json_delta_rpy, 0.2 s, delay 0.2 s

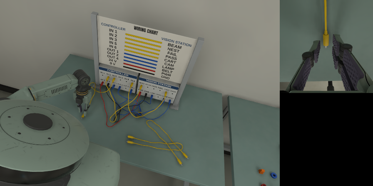R 589 151 51, -12 1 -99, -5 -100 0, 25. Base. Camera -31 -233 1041, 66 8 -75, 24 -96 12

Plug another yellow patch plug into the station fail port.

{"arm": {"position": {"x": 1.7, "y": -0.9, "z": -9.1}}}
